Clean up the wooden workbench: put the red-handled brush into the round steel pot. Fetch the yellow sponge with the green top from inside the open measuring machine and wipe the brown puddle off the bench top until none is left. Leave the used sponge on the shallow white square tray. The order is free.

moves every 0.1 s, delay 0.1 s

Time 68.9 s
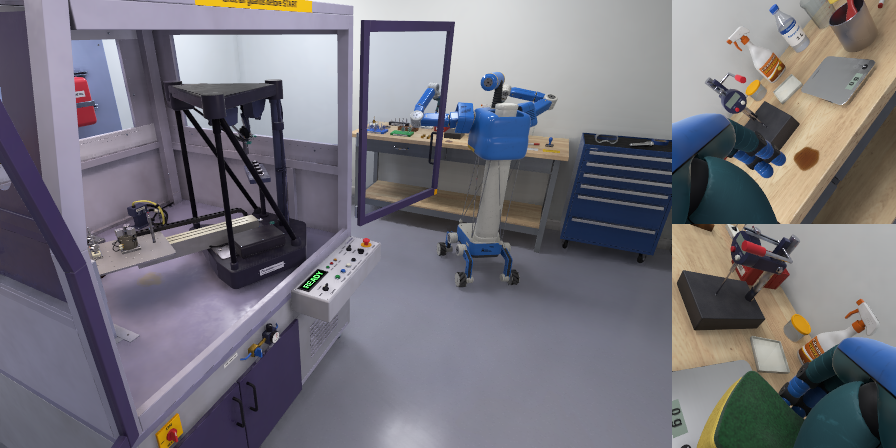C526 R821662999500600500497500600038t516518625i521571626m504571626e895630999 L702654999500600500431500428096t515509624i521397625m504398625e641655999

B549545472
B546543473
B543540474
B540538476
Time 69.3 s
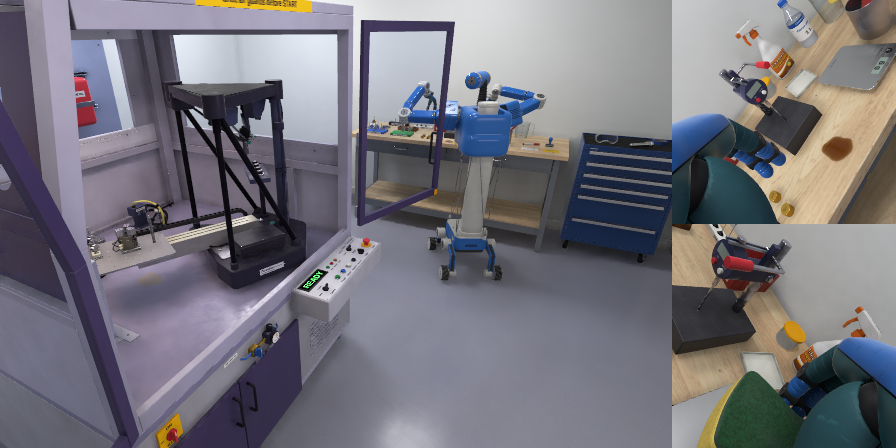C526 R812663999500600500505500600038t516518625i521571626m504571626e881630999 L692655999500600500425500434096t515509624i521397625m504398625e626655999

B536534479
B533530481
B529527483
B524523486
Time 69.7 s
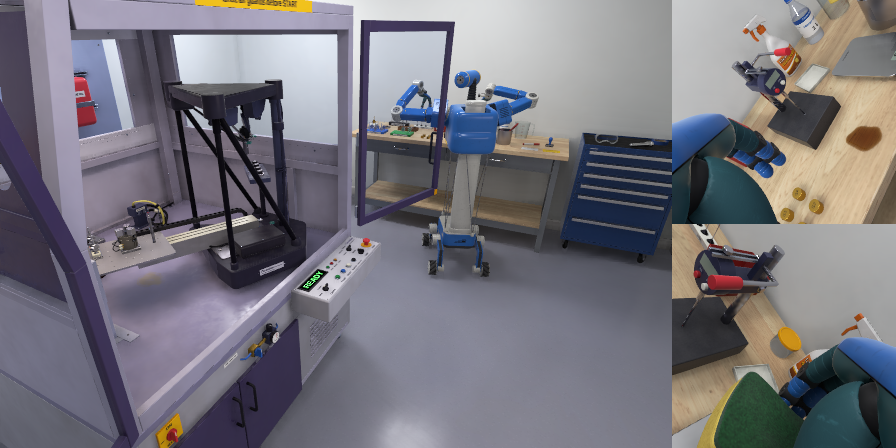C526 R807662999500600500511500599038t516518625i521571626m504571626e872630999 L686654999500600500421500438096t515509624i521397625m504398625e617655999

B519518488
B514513491
B509509494
B504505497
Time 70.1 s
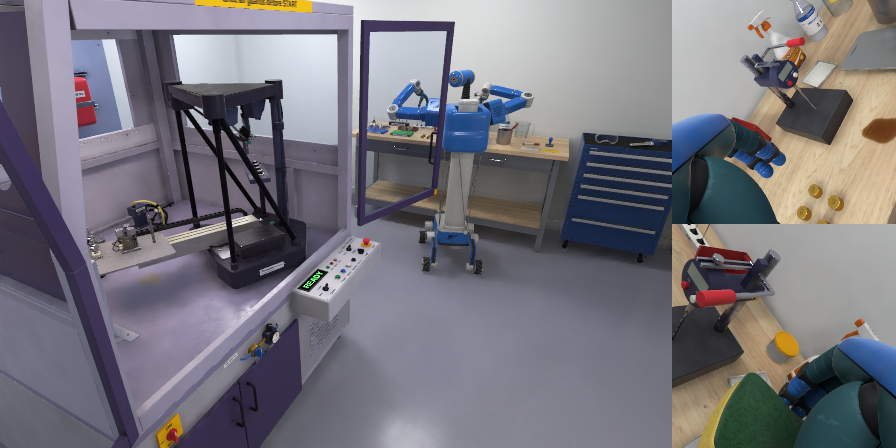C526 R804663999500600499514501599038t516518625i521571626m504571626e868630999 L683655999500600500419500441096t515509624i521397625m504398625e613655999

hold
hold
hold
hold
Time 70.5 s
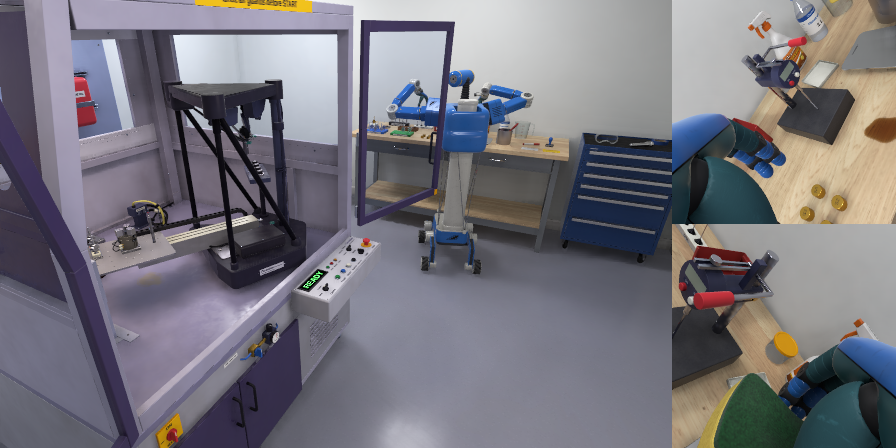C526 R804662999500600500514500599038t516518625i521571626m504571626e868630999 L684654999500600501419500441096t515509624i521397625m504398625e613655999

hold
R491506500500499500500
R481513499500497500500
R468522499500495500500
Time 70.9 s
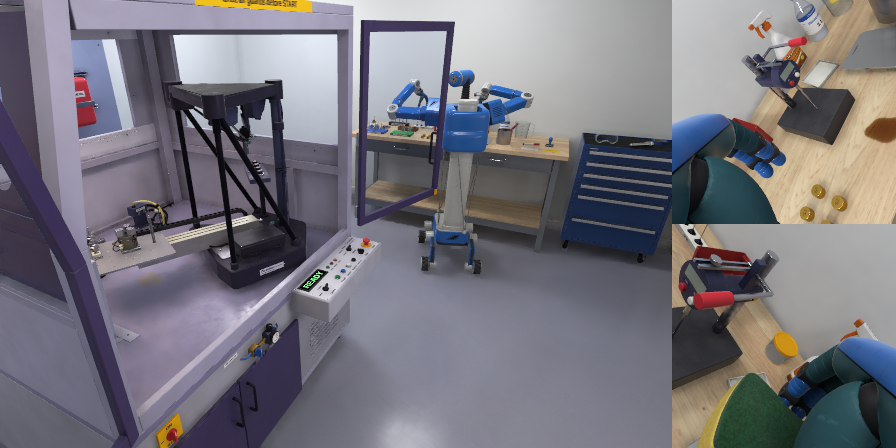C526 R802664999500600500514500599038t516518625i521571626m504571626e867631999 L684654999500600500419500441096t515509624i521397625m504398625e613655999

R460526501500494500500
R454530502500494500500
R450532502500493500500
R450534500501493500500
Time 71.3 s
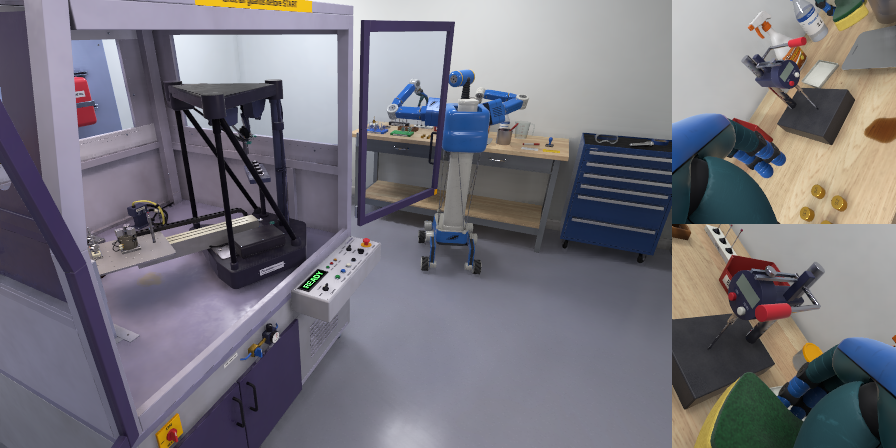C526 R786675999500600499506501600038t516518625i521571626m504571626e860638999 L684654999500600500419500441096t515509624i521397625m504398625e613655999

R451534499501493501500
R453533498500493501500
R453534498500493500500
R457537498501493500500
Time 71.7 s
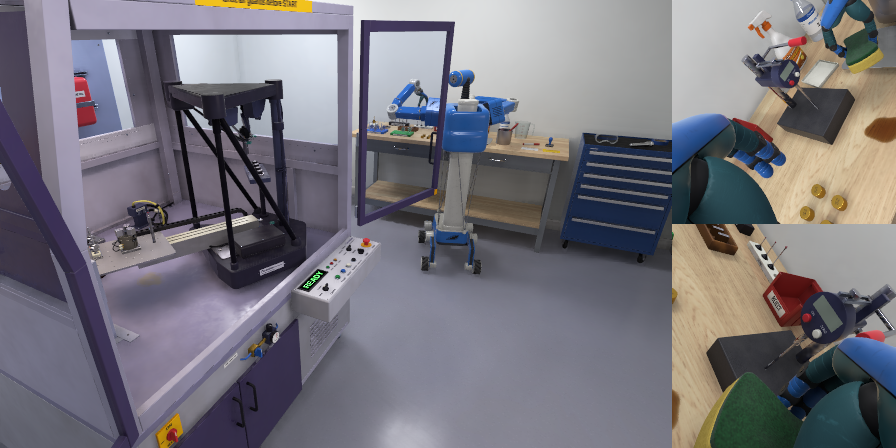C526 R766689999500600499496501600038t516518625i521571626m504571626e848647999 L684654999500600500419500441096t515509624i521397625m504398625e613655999

R461542497501494501500
R469546494
R476548492
R484545491500499500500
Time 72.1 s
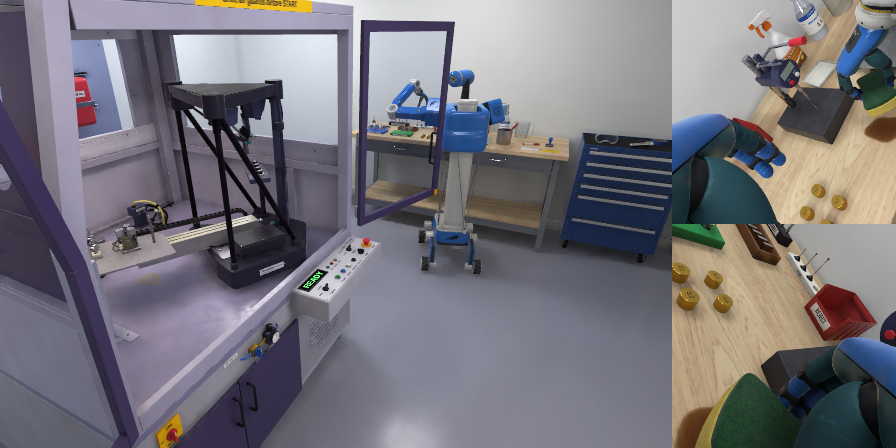C526 R751707999500600500489500599038t516518625i521571626m504571626e837659999 L683654999500600500419500441096t515509624i521397625m504398625e613655999

R489540492
R494533496
R497528501
R498517514
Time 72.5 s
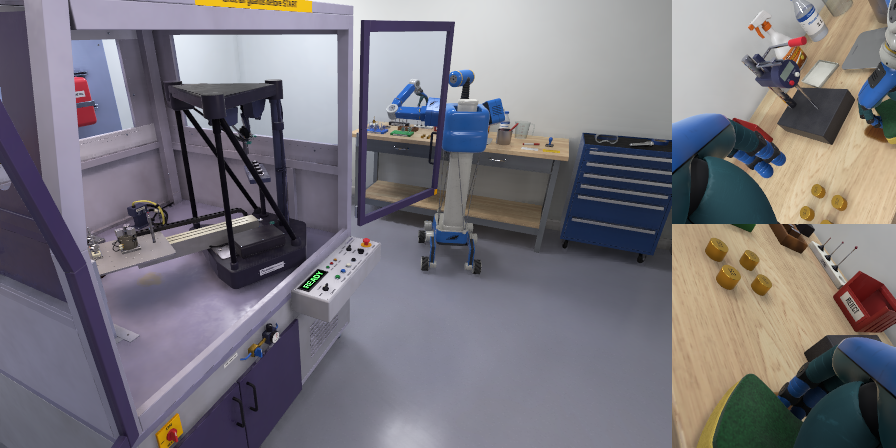C526 R747723999500600500489500599038t516518625i521571626m504571626e833667999 L683654999500600500419500441096t515509624i521397625m504398625e613655999

R496507526
R495503535t500511499i500497499m500496499
R495503537t500513498i500496499m500496499
R504502533t500514498
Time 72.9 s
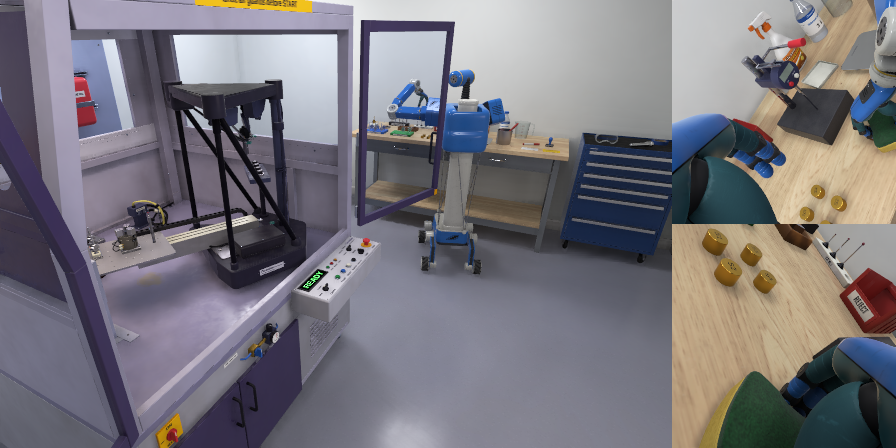C526 R745726999500600499488501599038t515516625i521569625m504569625e830667999 L684654999500600501419501441096t515509624i521397625m504398625e613655999

R513502524t500515498i500496499m501496499
R520502506t500516498i500495499m501496499
R521501486
R518501471t499513498
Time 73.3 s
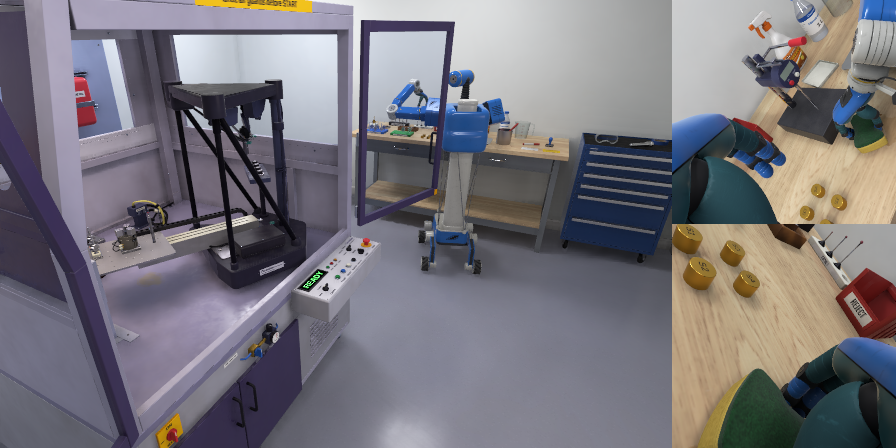C526 R748726999500600500488500599033t517520625i521568625m504569625e834665999 L683654999500600500419501441096t515509624i521397625m504398625e613655999

R512501464t499509499i500497500
R503501464t499506499i500497500m500496499
R495498468t499505500i500497500
R491485479t499504499i500497499
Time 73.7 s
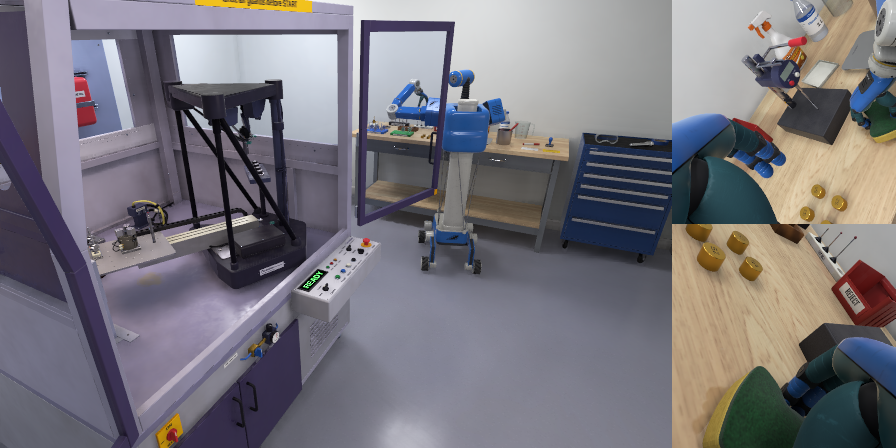C526 R751726999500600501489499599033t516523625i521570626m504571626e837666999 L684654999500600500419500441096t515509624i521397625m504398625e613655999

R492470490m500496499e494490506
R504457497t500506499
R520454497t500507499i500498500
R539461497i500497500
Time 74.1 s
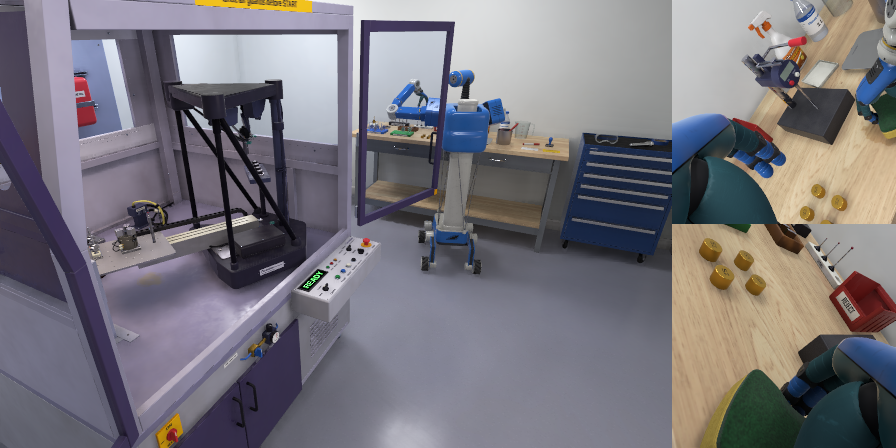C526 R750714999500600500489500599037t515519625i521571625m504571626e839659999 L683654999500600500419500441096t515509624i521397625m504398625e613655999

R552471497t500508499m500495499
R557479497
R556481497
R549483497m500495499
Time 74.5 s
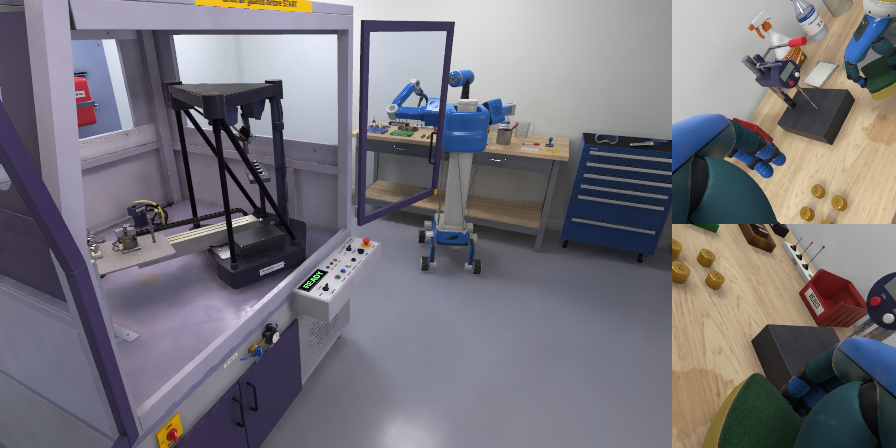C526 R770703999500600500488500599038t515518625i521571626m504571626e857650999 L684654999500600500419500441096t515509624i521397625m504398625e613655999

R540486497t500507499
R531488498
R523491499i500497499
R513494499
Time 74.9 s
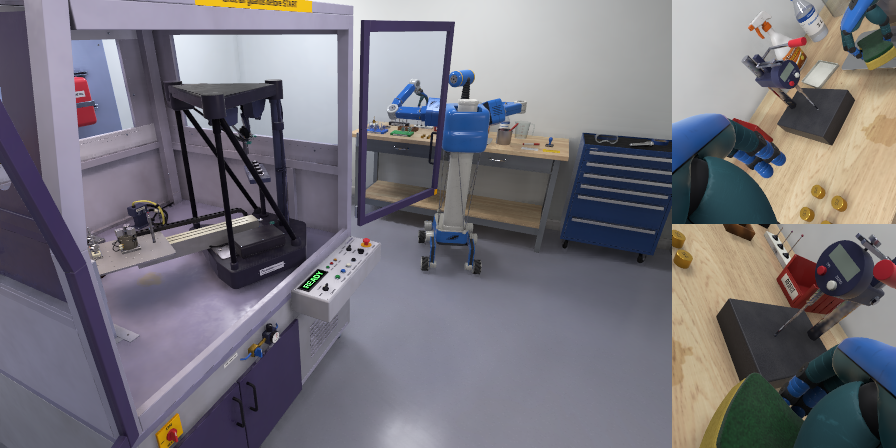C526 R785698999500600500488500599038t516518625i521571626m504571626e865644999 L684654999500600500419500441096t515509624i521397625m504398625e613655999

hold
Rt500509499i500496500
Rt500511499i500495500
Ri500494499m500494498
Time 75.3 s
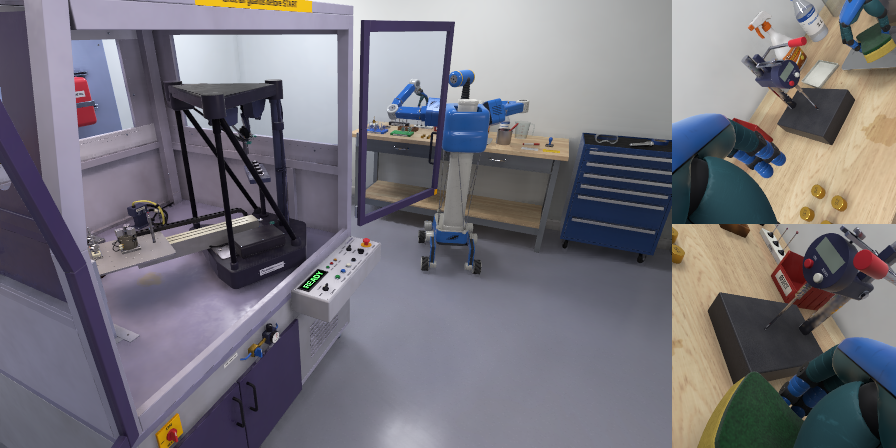C526 R788697999500600500489500599038t516518625i521572626m504571626e866643999 L684654999500600500419500441096t515509624i521397625m504398625e613655999

Rt500510499i500495499
Rt500508499i500496499m500495499
hold
R504501503500502500500t500507499i500497499
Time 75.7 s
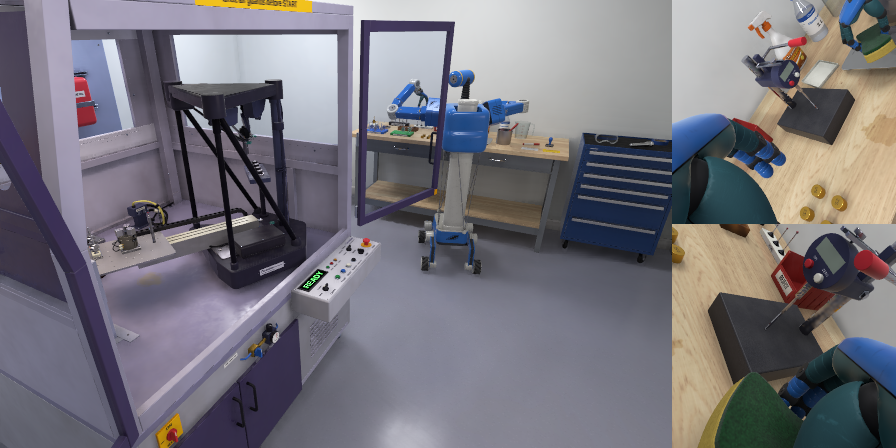C526 R788697999500600500489500599037t516519625i521570626m504571626e866643999 L684654999500600500419500441096t515509624i521397625m504398625e613655999

R512504508501506501500
R522508516501511502500i500497500
R531512523501515502500t499507499
R536514529501518502500
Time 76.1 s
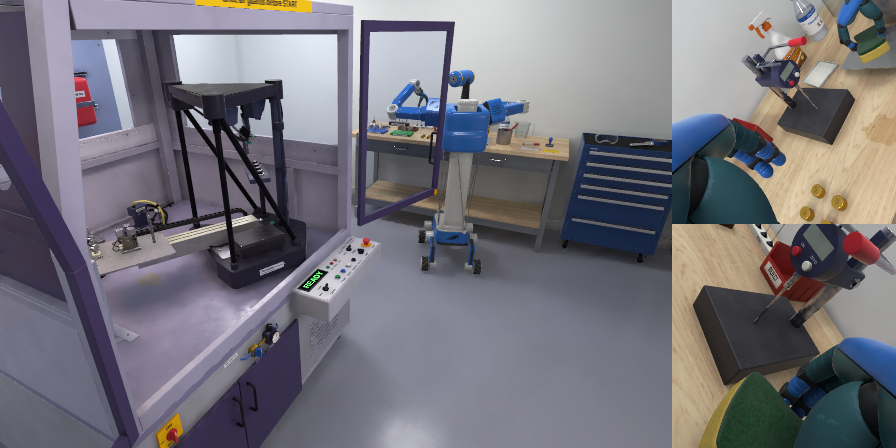C526 R793700999498600500499499600038t516518625i521571626m504571627e867645999 L683654999500600500419500441096t515509624i521397625m504398625e613655999

R537514534501520502500i500497499
R535513538501521503500
R532512540501521503500m500496499
R530510542502521502500
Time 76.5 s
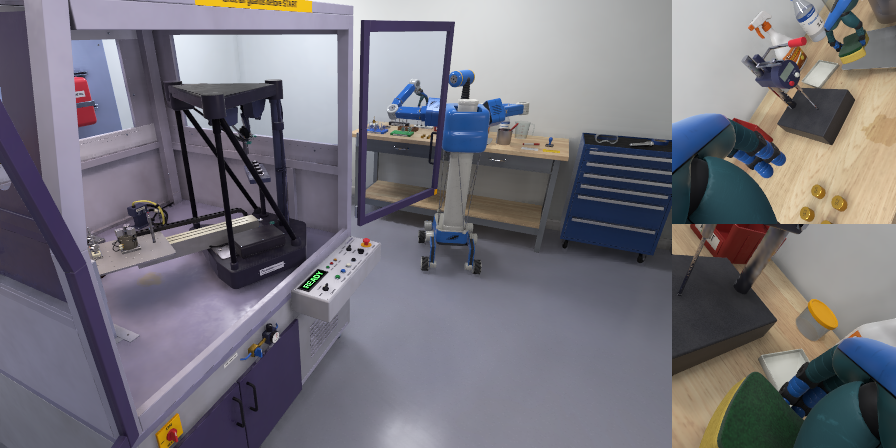C526 R807706999495600502526500597038t516518625i521572626m504571627e866650999 L684654999500600500419500441096t515509624i521397625m504398625e613655999

R527509544502520502500t500507499
R525508546502520502500
R522507547501520502500
R518505545501519502500
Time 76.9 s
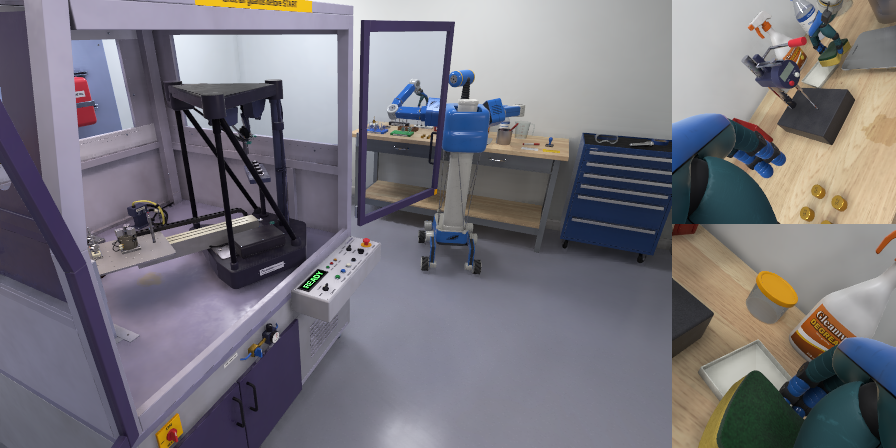C526 R818710999493600505552500586039t516517625i521572626m504571627e860655999 L684654999500600500419500441096t515509624i521397625m504398625e613655999

R513504540502517502500t500509499i500496499m500495498
R510503532502513501500
R508501524502510500500
R506499515501506500500t500511499i500495500
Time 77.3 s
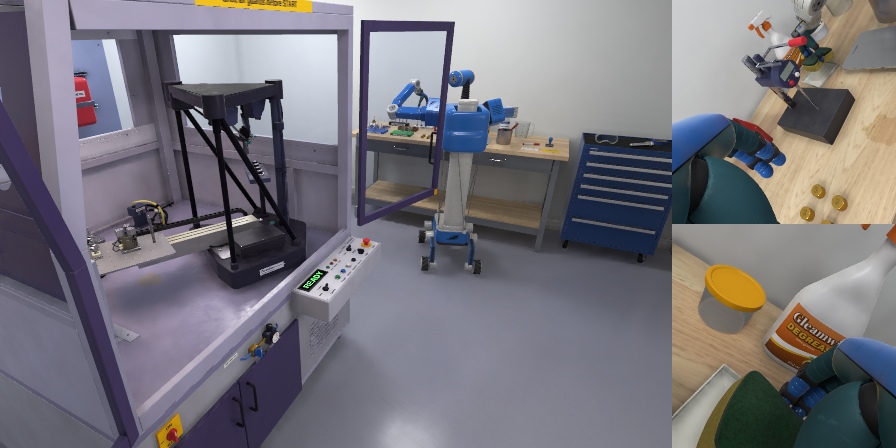C526 R823712999491599507569501573039t516517625i521571625m504571626e851658999 L684654999500600500419500441096t515509624i521397625m504398625e613655999

R503499506m500495499
Ri500495499
R500498499501500500500i500496499
Rt499508499
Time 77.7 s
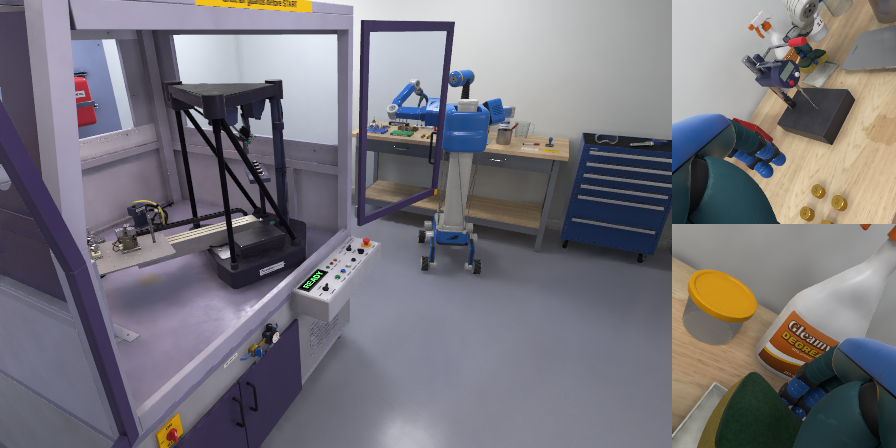C526 R824713999492599508572500570037t516519625i521570626m504571626e850658999 L684654999500600500419500441096t515509624i521397625m504398625e613655999

Rt499507499
R500500499i500497500m501496499
R499506500499501499500
R498512502498502498500t500507499i500497499
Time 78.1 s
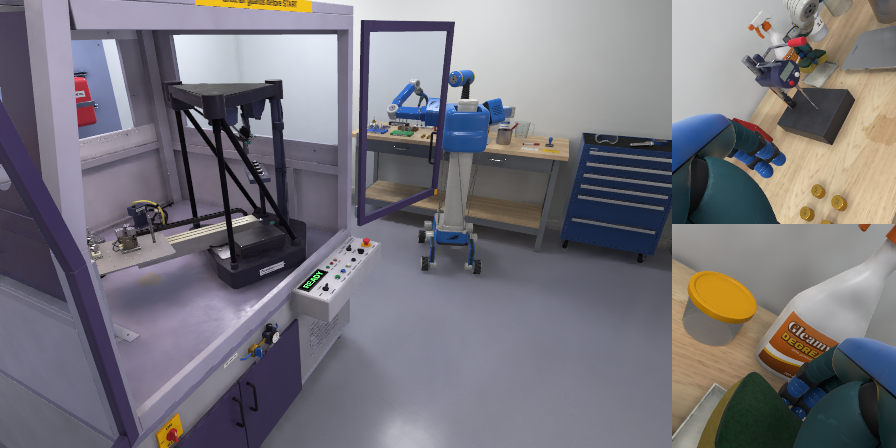C526 R824713999492599509572500570038t516518625i521571626m504571626e850658999 L684654999500600500419500441096t515509624i521397625m504398625e613655999

R498517503
R498518502499501499500i500497499
R499517500
R500513499
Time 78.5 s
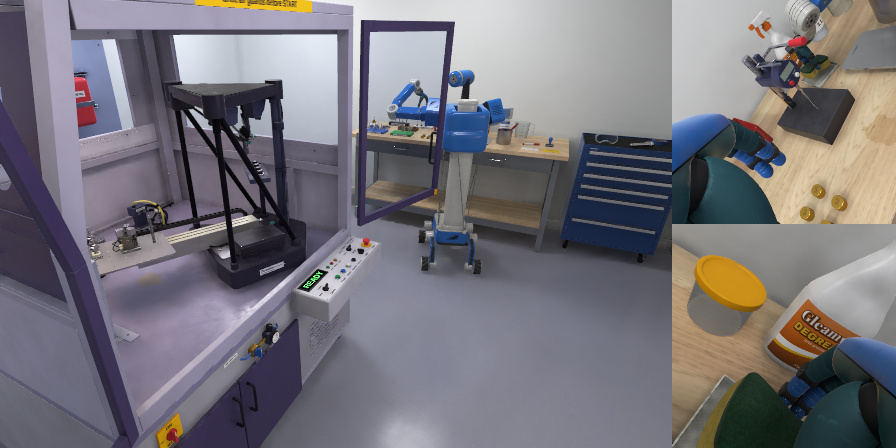C526 R823720999494600506573500568039t516518625i521571626m504571626e846662999 L683654999500600500419500441096t515509624i521397625m504398625e613655999

R501507498
R501502498
hold
hold
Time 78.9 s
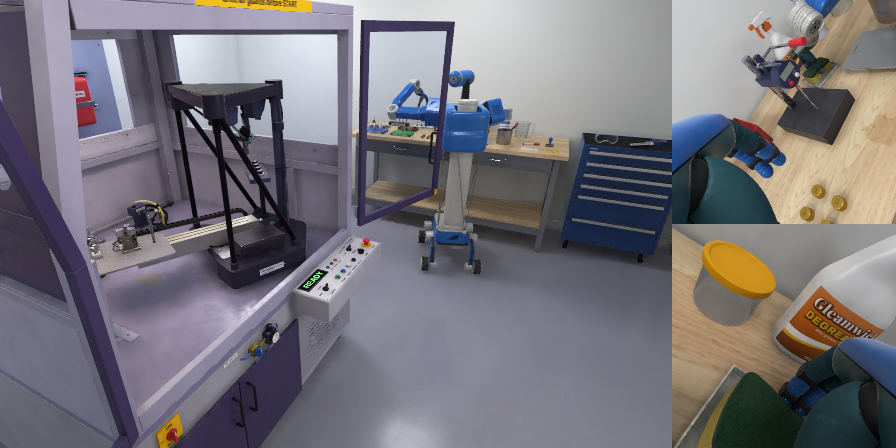C526 R823723999494600506573500568039t516518625i521571626m504571626e846662999 L683654999500600500419500441096t515509624i521397625m504398625e613655999

hold
Rt499505499i500499500m500498499
Rt499497500i500507501m500506500
Rt499489499i500515500m500515499
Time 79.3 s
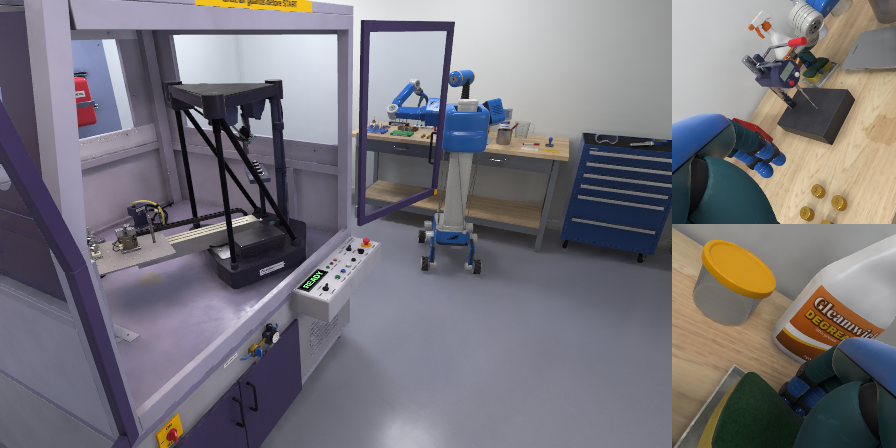C526 R823723999494600506573500568041t516516625i521572626m504572626e846663999 L683654999500600500419500441096t515509624i521397625m504398625e613655999

Rt500488499i500516499m500516499
Rt500490499i500513498m500514498
Ri500506499m500508499
Rt500498500m500502500
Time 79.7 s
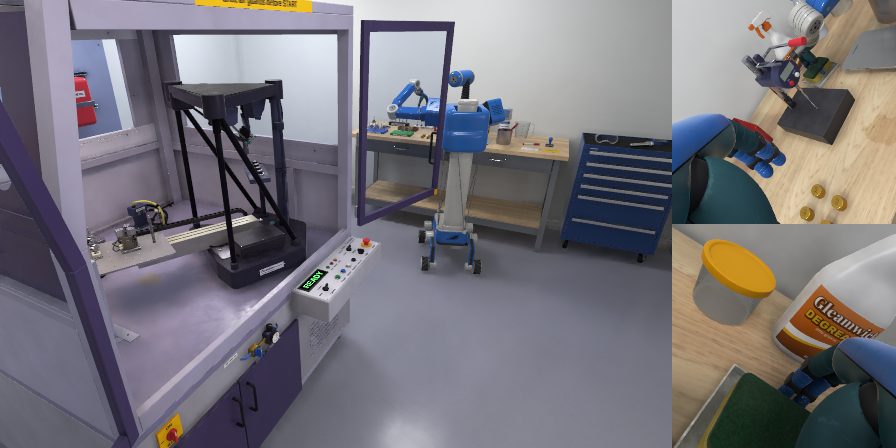C526 R823723999494600506573500568072t515503624i522590625m504591625e846663999 L684654999500600500419500441096t515509624i521397625m504398625e613655999

Rm500499500
R501493499t500501500
R502484498i500499500m500499500
R504472494500499500500t500489500i500510500m500511500
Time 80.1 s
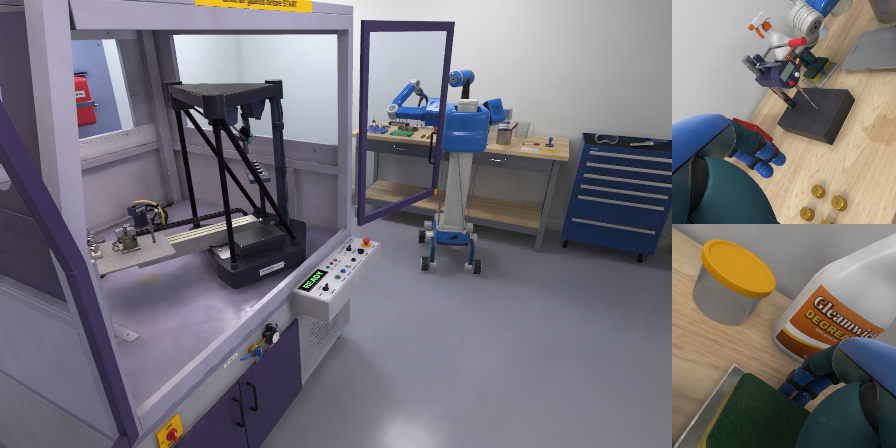C526 R824722999494600506573500568073t515503624i522591625m504591625e847661999 L684654999500600500419500441096t515509624i521397625m504398625e613655999

R505462487499497499500t500486499i500515499m500515500
R504457476499492499500t500487498m500513500
R501458466499488499500
R500461459498485498500
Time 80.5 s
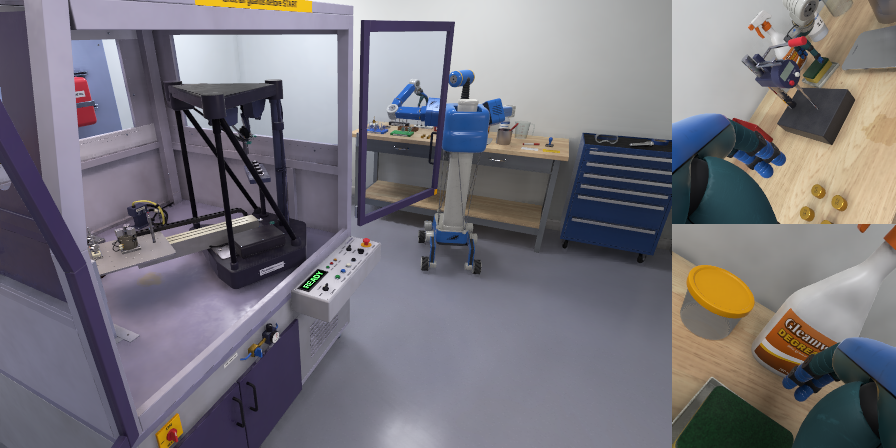C526 R825707999495600505568500573096t515489623i522605624m504605625e855653999 L683654999500600500419500441096t515509624i521397625m504398625e613655999

R499463458498484498500t500499500
R499463459498484498500
R498463460498485498500
R498465462498486498500
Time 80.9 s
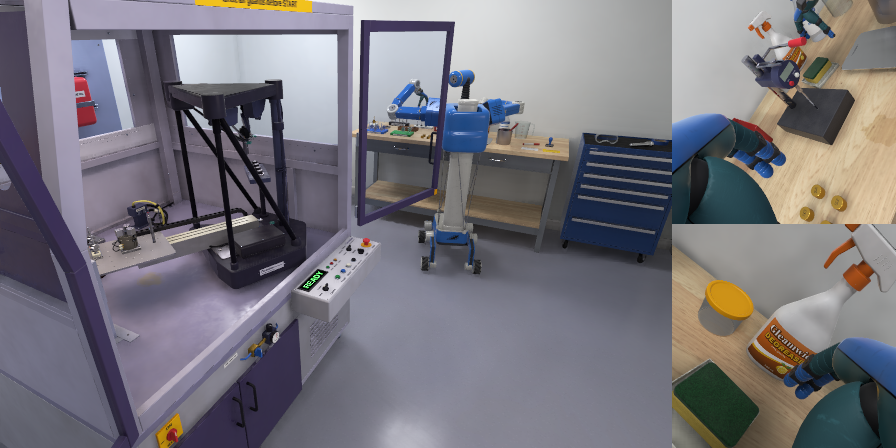C526 R824693999497600503551499586096t515487623i522606624m504606625e864644999 L684654999500600500419500441096t515509624i521397625m504398625e613655999

R498471467498487499500
R499477473498490499500
R499483479498492499500
R500488486
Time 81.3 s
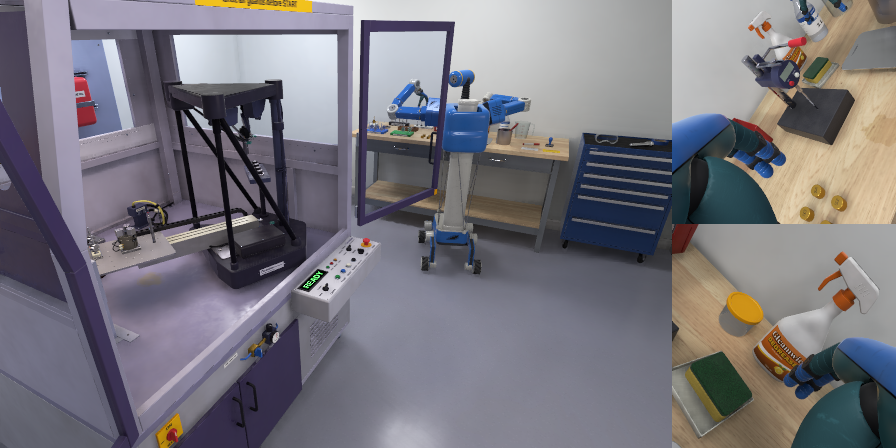C526 R824682999499600501537500593096t515488623i522606624m504606625e868638999 L684654999500600500419500441096t515509624i521397625m504398625e613655999

R500494493499498500500
hold
hold
hold
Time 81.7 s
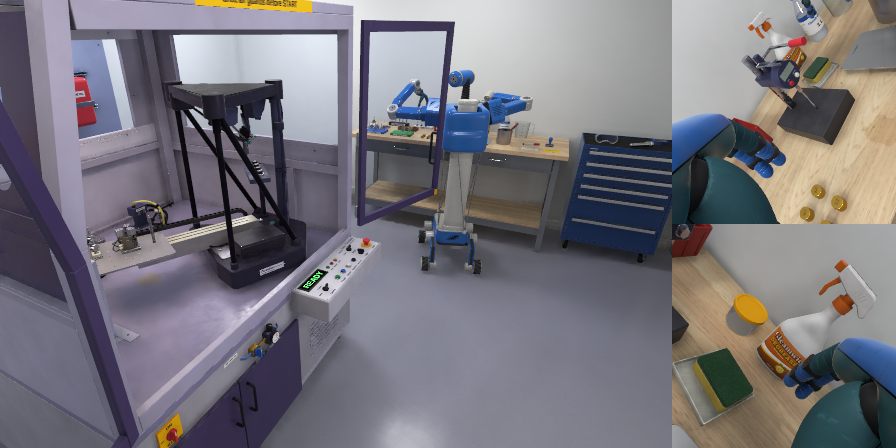C526 R824680999500600500534500594096t515488623i522606624m504606625e868637999 L684654999500600500419500441096t515509624i521397625m504398625e613655999

hold
hold
hold
hold
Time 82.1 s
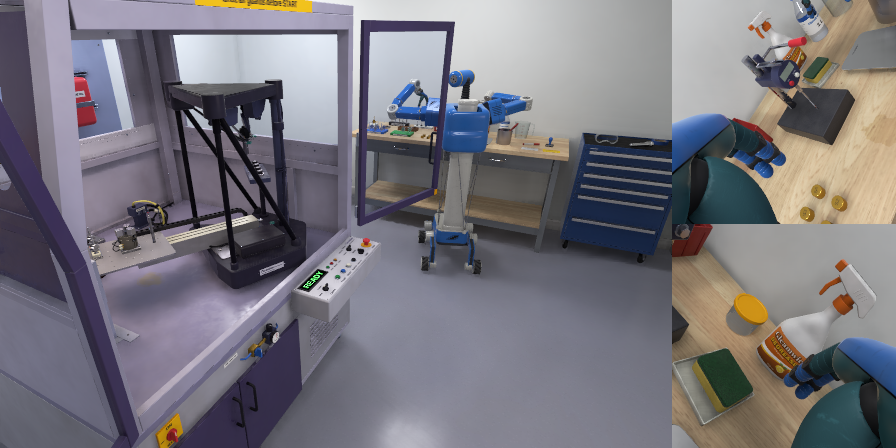C526 R824680999500600499534501594096t515488623i522606624m504606625e868637999 L684654999500600500419500441096t515509624i521397625m504398625e613655999

hold
hold
hold
hold
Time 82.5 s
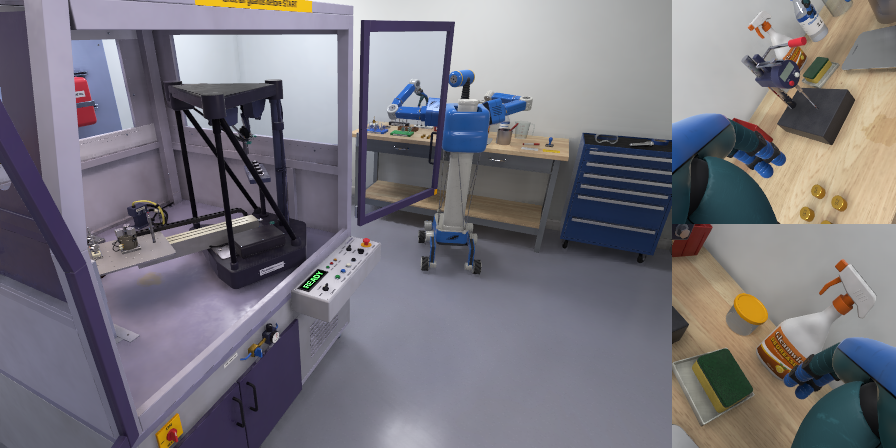C526 R824681999500600499534501594096t515488623i522606624m504606625e868637999 L684654999500600500419500441096t515509624i521397625m504398625e613655999

hold
hold
hold
hold
